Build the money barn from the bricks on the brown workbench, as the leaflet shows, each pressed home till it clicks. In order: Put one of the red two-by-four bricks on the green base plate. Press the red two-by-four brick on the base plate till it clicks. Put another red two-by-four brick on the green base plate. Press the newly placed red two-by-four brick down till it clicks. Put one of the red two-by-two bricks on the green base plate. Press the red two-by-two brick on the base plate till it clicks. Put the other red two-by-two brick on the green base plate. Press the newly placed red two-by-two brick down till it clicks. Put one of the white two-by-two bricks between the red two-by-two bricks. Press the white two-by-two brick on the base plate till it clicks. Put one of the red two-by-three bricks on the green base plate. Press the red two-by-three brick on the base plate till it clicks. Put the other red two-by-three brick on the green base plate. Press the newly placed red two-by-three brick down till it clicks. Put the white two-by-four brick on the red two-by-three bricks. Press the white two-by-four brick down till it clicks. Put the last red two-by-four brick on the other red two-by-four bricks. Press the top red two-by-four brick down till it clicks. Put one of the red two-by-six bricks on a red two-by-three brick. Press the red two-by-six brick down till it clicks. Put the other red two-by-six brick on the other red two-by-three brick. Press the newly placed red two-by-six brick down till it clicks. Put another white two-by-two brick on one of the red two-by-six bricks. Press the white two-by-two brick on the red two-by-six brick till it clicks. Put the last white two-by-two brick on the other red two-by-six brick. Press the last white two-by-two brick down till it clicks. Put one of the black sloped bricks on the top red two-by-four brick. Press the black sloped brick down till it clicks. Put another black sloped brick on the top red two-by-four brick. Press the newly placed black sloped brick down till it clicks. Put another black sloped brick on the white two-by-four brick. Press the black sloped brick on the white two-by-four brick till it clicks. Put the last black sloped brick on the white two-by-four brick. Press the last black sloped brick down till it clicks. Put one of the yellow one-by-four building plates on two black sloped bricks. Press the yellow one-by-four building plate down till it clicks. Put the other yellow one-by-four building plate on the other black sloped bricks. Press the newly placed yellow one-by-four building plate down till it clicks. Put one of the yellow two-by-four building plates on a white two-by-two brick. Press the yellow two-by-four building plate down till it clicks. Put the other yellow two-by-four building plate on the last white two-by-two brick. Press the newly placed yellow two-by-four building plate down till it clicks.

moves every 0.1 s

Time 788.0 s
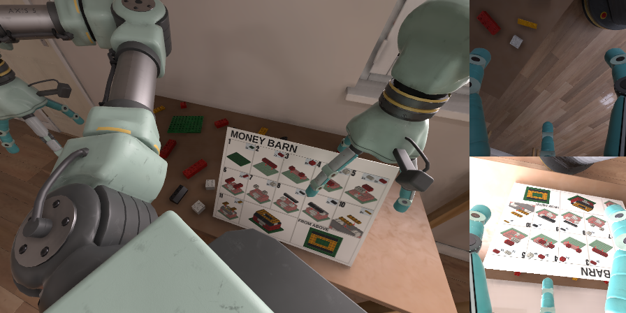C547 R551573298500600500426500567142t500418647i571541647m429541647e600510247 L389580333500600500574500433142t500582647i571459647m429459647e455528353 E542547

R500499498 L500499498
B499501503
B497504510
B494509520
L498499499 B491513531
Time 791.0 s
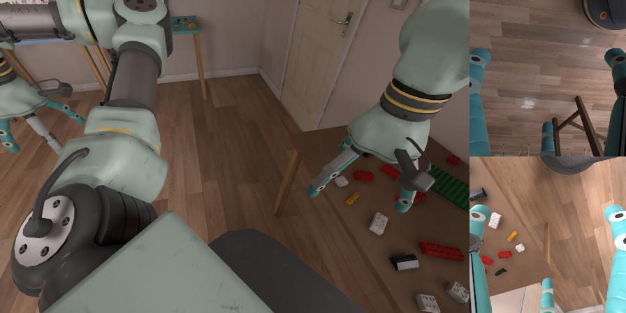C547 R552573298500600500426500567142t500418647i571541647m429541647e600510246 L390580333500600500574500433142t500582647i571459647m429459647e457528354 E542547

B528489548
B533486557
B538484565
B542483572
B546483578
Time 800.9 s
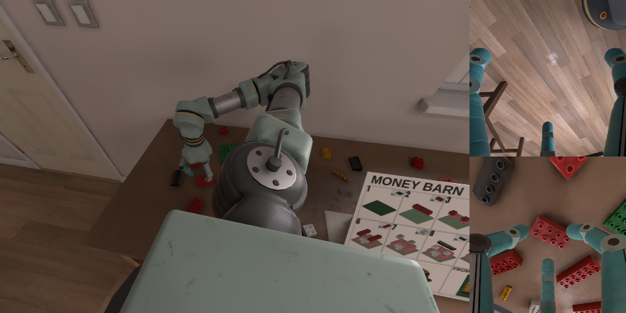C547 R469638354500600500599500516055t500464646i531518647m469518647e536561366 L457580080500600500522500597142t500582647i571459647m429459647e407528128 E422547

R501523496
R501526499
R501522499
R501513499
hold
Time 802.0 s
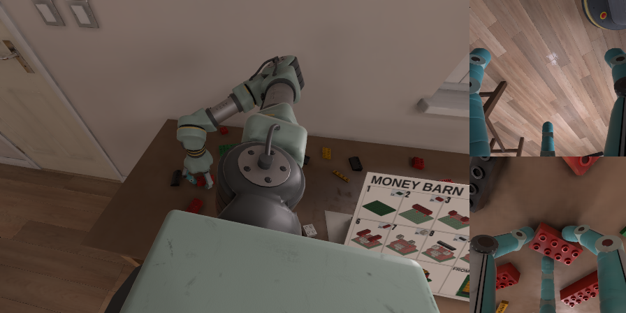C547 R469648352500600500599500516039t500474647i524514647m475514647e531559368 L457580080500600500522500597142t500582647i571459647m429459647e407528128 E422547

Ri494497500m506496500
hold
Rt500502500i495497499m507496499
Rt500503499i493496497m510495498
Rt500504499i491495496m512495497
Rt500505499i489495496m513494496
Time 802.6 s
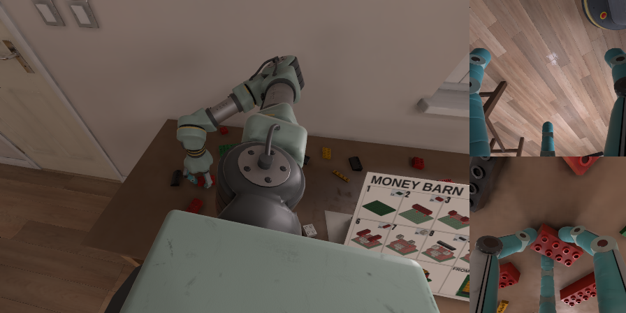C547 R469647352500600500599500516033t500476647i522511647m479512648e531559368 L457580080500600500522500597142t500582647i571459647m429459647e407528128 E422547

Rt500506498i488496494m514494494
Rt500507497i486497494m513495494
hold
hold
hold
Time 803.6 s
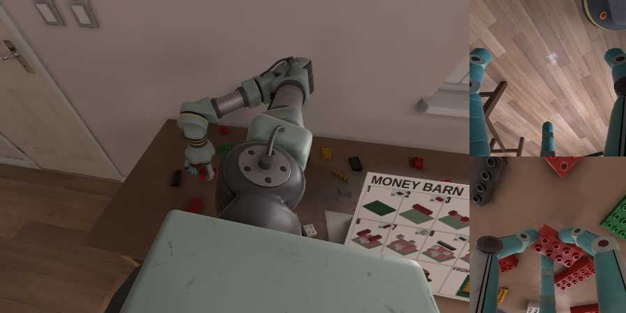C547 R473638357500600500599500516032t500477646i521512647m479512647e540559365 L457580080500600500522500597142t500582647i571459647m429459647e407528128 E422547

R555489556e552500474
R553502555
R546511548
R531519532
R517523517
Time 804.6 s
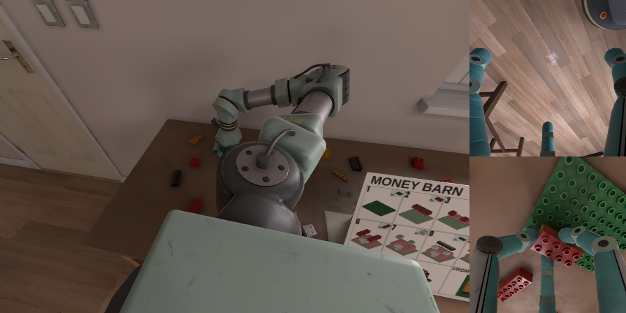C547 R494643378500600500599500516032t500477646i521512647m479512647e556559356 L457580080500600500522500597142t500582647i571459647m429459647e407528128 E422547

hold
R499500500500498500500
R498502501500496500500
R498503501500495500500
R499503500e498504501
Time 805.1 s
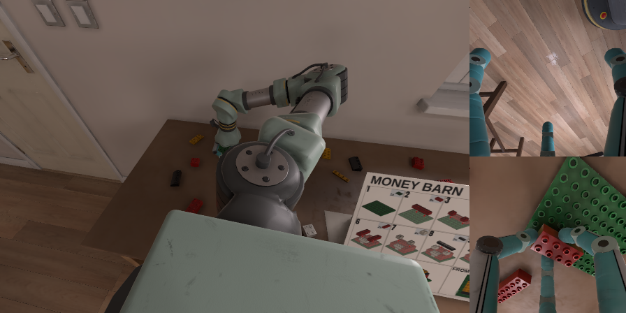C547 R493644379500600500598500520032t500477646i521512647m479512647e555559357 L457580080500600500522500597142t500582647i571459647m429459647e407528128 E422547

R500503499
R500503499
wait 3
R502499500
hold
R501499501
hold
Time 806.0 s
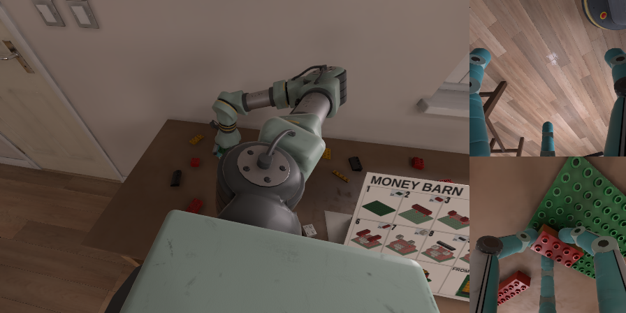C547 R493645379500600500598500521032t500477646i521512647m479512647e555560357 L457580080500600500522500597142t500582647i571459647m429459647e407528128 E422547

R500499500
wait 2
Rt500500501i499500500m501500500
R501497499t500499500i499500500m500499500
R501493499t500499500i501501500m499501500
R502489499t500498499i502501499m498501499
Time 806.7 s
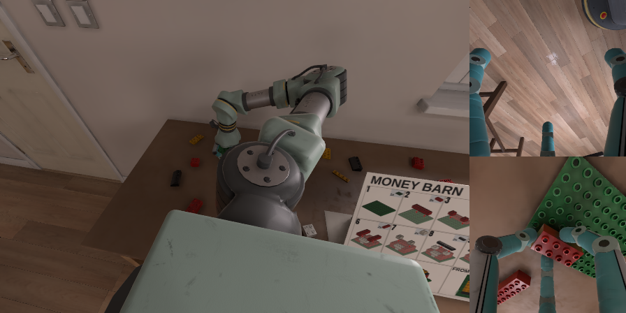C547 R493644379500600500598500521035t500476647i523513647m477513648e555560357 L457580080500600500522500597142t500582647i571459647m429459647e407528128 E422547

R504485500t500496499i503502499m497502499
R506484500t500493500i506503500m494504499
R511487501i504503500m496503500
R514491501i503502500
R513495501t500498500
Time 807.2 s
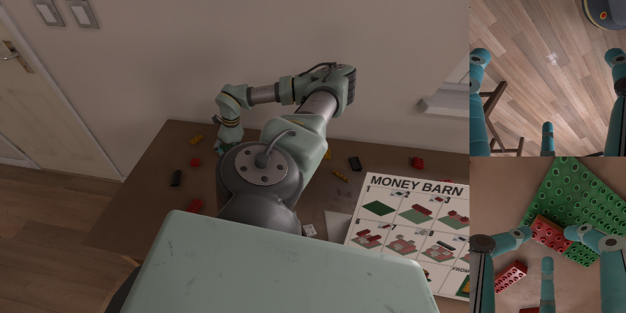C547 R496640379500600500598500521048t500469647i528516646m472516647e558558355 L457580080500600500522500597142t500582647i571459647m429459647e407528128 E422547

hold
R503498500
hold
hold
hold
Rt500508503i494496502m506497502
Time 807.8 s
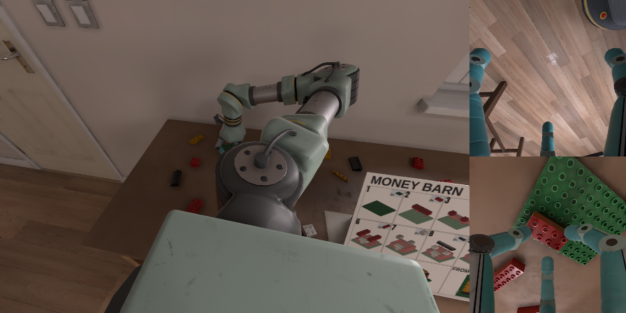C547 R497639379500600500598500521049t500468646i528516646m472516647e559558354 L457580080500600500522500597142t500582647i571459647m429459647e407528128 E422547

hold
Rt500509503i494496502m506497502
Rt500513499i493496501m508496500
Rt500516497i492496500m509495499
Rt500515496i491495499m510494498
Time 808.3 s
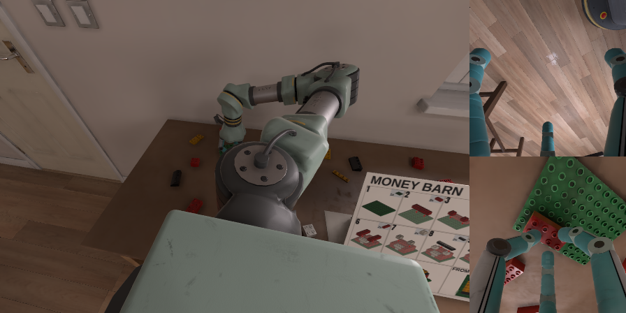C547 R497639379500600500598500521024t500485648i519511649m481511649e559558354 L457580080500600500522500597142t500582647i571459647m429459647e407528128 E422547

Ri490494498m510494498
Ri490494497m510494497
Ri492495497
hold
Ri497498499m503498499
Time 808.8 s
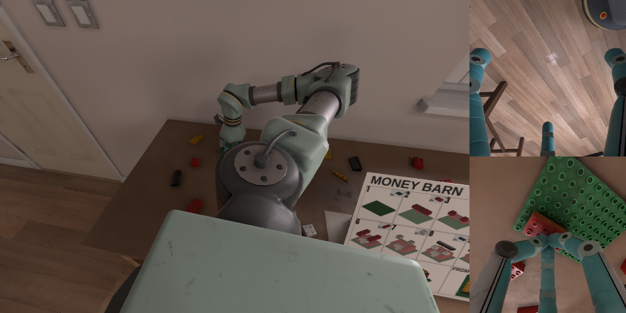C547 R497639379500600500598500521001t500493646i508504647m492504647e559558354 L457580080500600500522500597142t500582647i571459647m429459647e407528128 E422547

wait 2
R502503499
R502508499
R502514499e498507501
R501518499e496509502
R501520499i497498499m503498499e496510502
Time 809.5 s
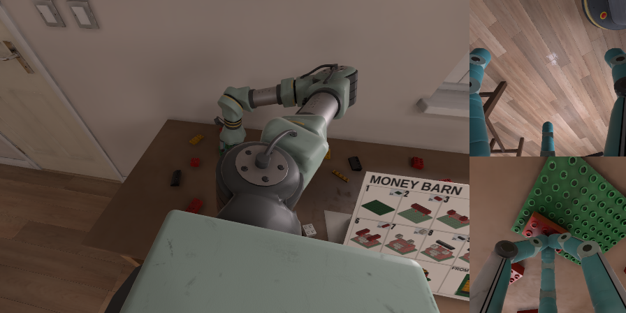C547 R497642380499600501598500521000t500494645i507504646m494505645e559559355 L457581080500600500522500597142t500582647i571459647m429459647e406528129 E422547

R501521501t500501500i496497498m504497498
R502521501i496497498m504494499
R503519502t500498502m504492499
R504511502t500497504m503490500
R504503502t500495505i496495498m502488499 L500496505
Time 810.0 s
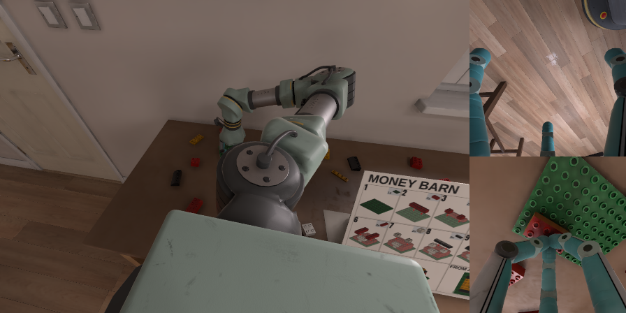C547 R497642381499600501598501521000t500495645i507505646m495505645e558560356 L457581081500600500522500597142t500582647i571459647m429459647e406528130 E422547

R503502501
R502503501t500499500i498499499m500499500
Rt500500498i498499499m501500499
Rt500500497
Rt500501499m502500498
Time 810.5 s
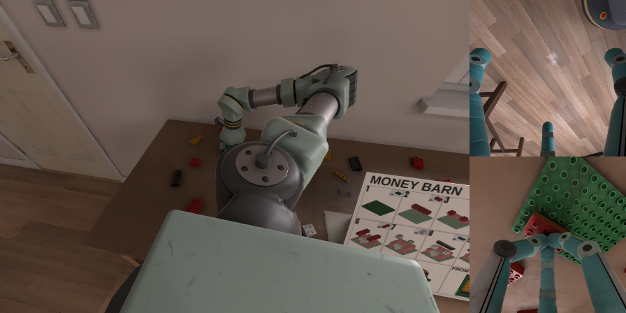C547 R498642379500600500598500521000t500492645i508504646m494503646e559559355 L457581080500600500522500597142t500582647i571459647m429459647e406528128 E422547

Rm503500498
R502497501500501500500t500490501i508505500m490506501
R503489502500502500500t500479501i516509500m483510501
R508481503500508500500t500471500i524514500m477513501
R515477505500517500500t500478500m482510501e513499490
R524478507500528500500t500489500i512507500
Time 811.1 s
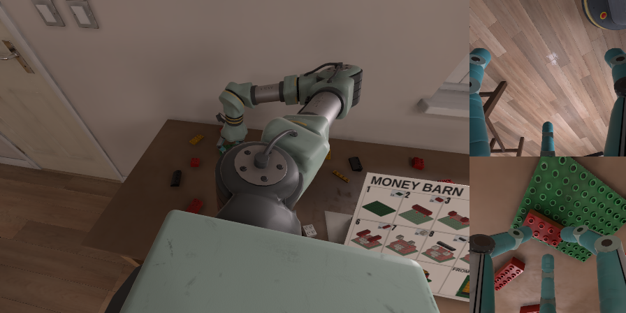C547 R500638379500600500599500514048t500466646i527515646m474515647e561558352 L457580080500600500522500597142t500582647i571459647m429459647e407528128 E422547

R531482510500539500500t500498500
R536486512500547500500m498501500e523505480
R539490514500551500500e520508481
R540492515500552500500t500500501e520511480
R541494515500551500500e518510481
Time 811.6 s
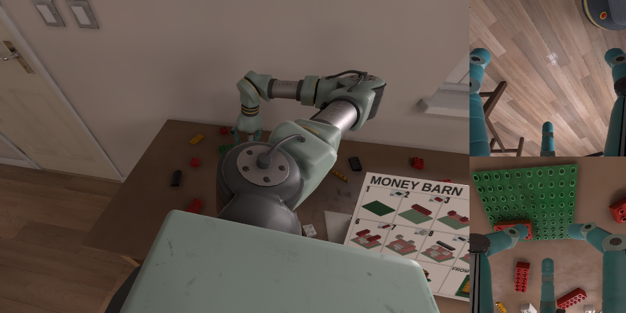C547 R514632385500600500588500452056t500464646i532518646m469518647e570560345 L457580080500600500522500598142t500582647i571459647m429459647e406528128 E422547

R541496514500551500500e516510482
R541497514500551500500e514510483
R541498514500552500500e512512484
R541500514500552500500e510512486
R541502513500551500500e509514486
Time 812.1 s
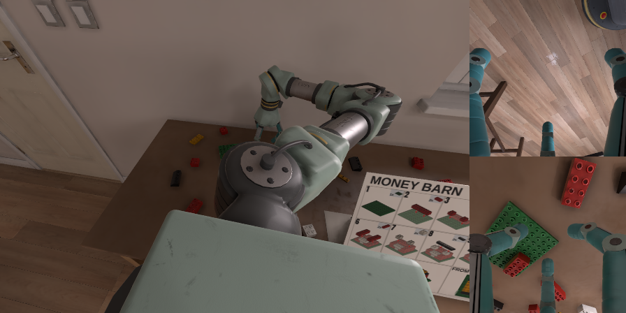C547 R530631391499600500532500405057t500464647i532518646m469518647e576565337 L457580080500600500522500597142t500582647i571459647m429459647e406528128 E422547

R539504513500551499500e505514491
R537504513500551499500e504515491
R533506512500551499500e501517494
R529507510500551500500
R524509508500549500500
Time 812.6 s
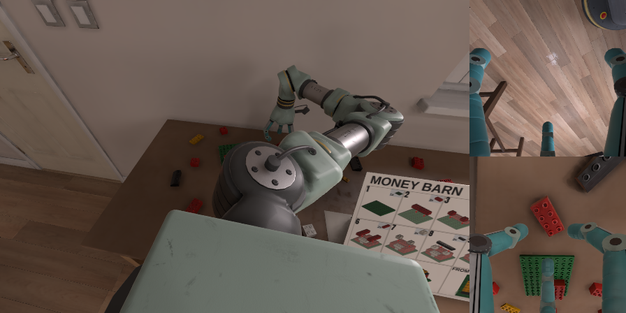C547 R545633396500600500459500409057t500464647i532518646m469518647e577571334 L457580080500600500522500597142t500582647i571459647m429459647e406528128 E422547

R518509506500542500500
R513510504500532500500e499507499
R508508502500520500500e500502499
hold
hold
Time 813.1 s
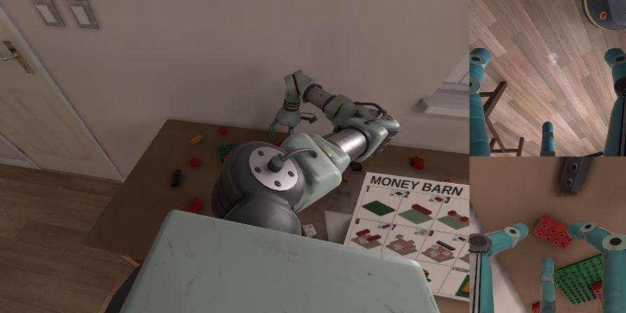C547 R550637397499600500424499435057t500464647i532518646m469518647e577574333 L457580080500600500522500597142t500582647i571459647m429459647e406528128 E422547

R500500499500501500500
hold
hold
R499504500
R499509501
R499517501
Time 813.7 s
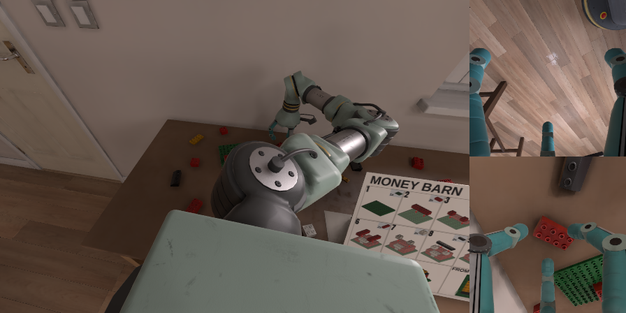C547 R550639397500600500423499436057t500464647i532518646m469518647e577575333 L457580080500600500522500597142t500582647i571459647m429459647e406528128 E422547

R499522501
R500524500e497508501
R500520500e498505500
R501513500e499501501
hold
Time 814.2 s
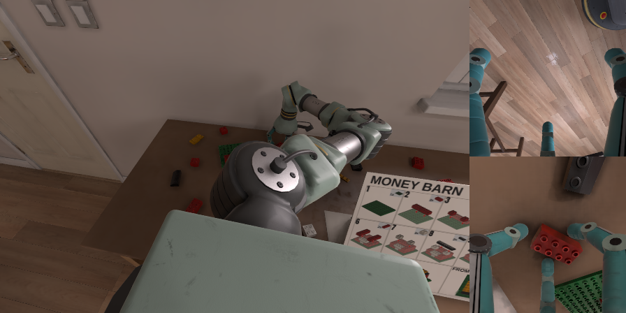C547 R550647398500600500424499436057t500464647i532518646m469518647e575578333 L457580080500600500522500597142t500582647i571459647m429459647e406528128 E422547

hold
R500499499
hold
hold
Rt500514500i492496501m509495500
hold
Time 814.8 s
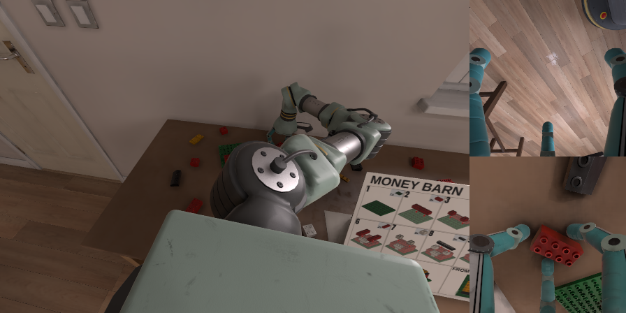C547 R550648398500600500424499436048t500470647i529517647m472516647e575578334 L457580080500600500522500597142t500582647i571459647m429459647e406528128 E422547

Ri492495501m509495500
Ri493496500m506497500
hold
Ri494497498m504498499
Rt500500499i492496497m505497498
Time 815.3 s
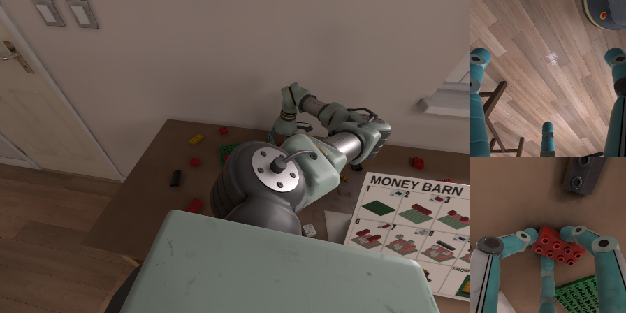C547 R550648398500600500424499436034t500477647i523513647m478512647e575578334 L457580080500600500522500597142t500582647i571459647m429459647e406528128 E422547

Rt500501498i489494496m507496497
Ri487494495m509496497
Rt500502498i486494495m511497496
Rt500504499i486495495m513498496
hold
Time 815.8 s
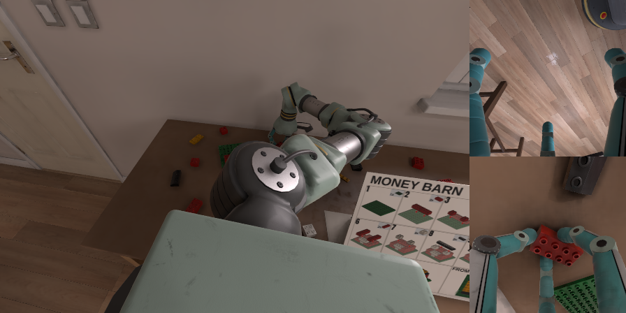C547 R550648398500600500424499436032t500476646i521511647m478510647e575578334 L457580080500600500522500597142t500582647i571459647m429459647e406528128 E422547

hold
R501485500
R498471499500501500500
R483460492501504499500
R464460482500510500500e503486501
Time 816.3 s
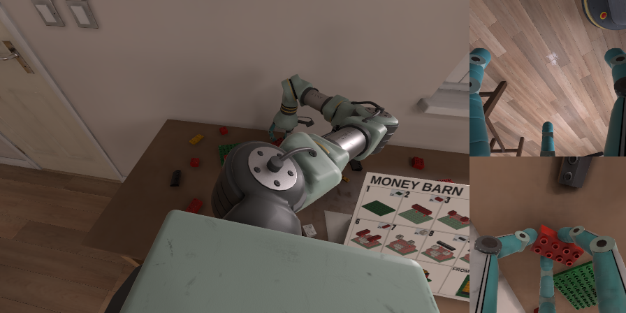C547 R547639397500600500422500437032t500476646i521511647m478511647e576574334 L457580080500600500522500597142t500582647i571459647m429459647e406528128 E422547

R445471473500521500500e498499503
R435483468500531500500e492506508
R434496469500536500500e488506513
R441505471500534500500e486506515
R458513479499525501500e487508512
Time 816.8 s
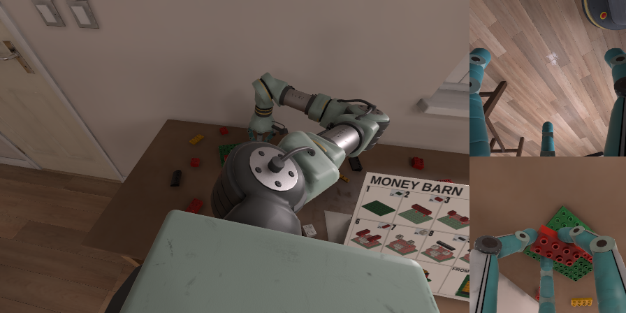C547 R522635385501600501403501475032t500476646i521511647m478511647e574574337 L457580080500600500522500597142t500582647i571459647m429459647e407528128 E422547

R474517486499515501500e491507508
R488513494e495505504
R496507497
hold
hold
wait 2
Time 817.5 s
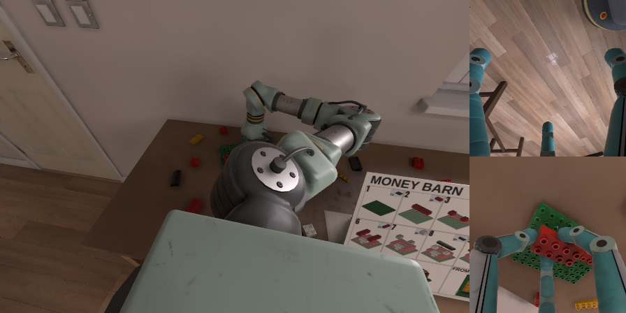C547 R517639383500600500401500483032t500476646i521511647m478511647e572576339 L457580080500600500522500597142t500582647i571459647m429459647e406528128 E422547

hold
R502500500
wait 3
R500500499500501500500
R499502499500502500500
R499507499
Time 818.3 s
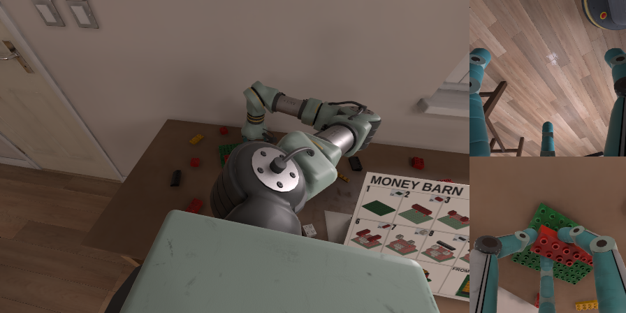C547 R517640383500600500401500484032t500476646i521511647m478511647e572576339 L457580080500600500522500597142t500582647i571459647m429459647e406528128 E422547

R500512499
R500512500e499500501
R500510499e499497502
R499505499e500495502
R500503499
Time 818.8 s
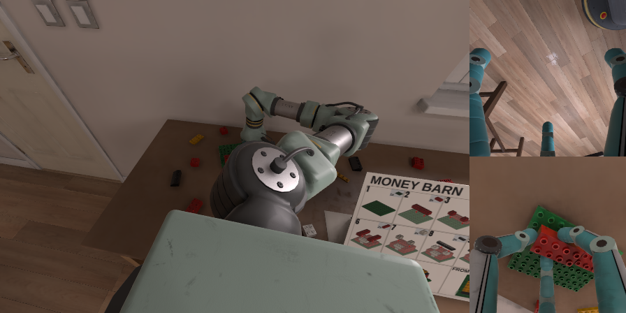C547 R516644382500600500401500485032t500476646i521511647m478511647e571577340 L457580080500600500522500597142t500582647i571459647m429459647e406528128 E422547

R500503499
R501503500
R500502500
R500500500
R500499499
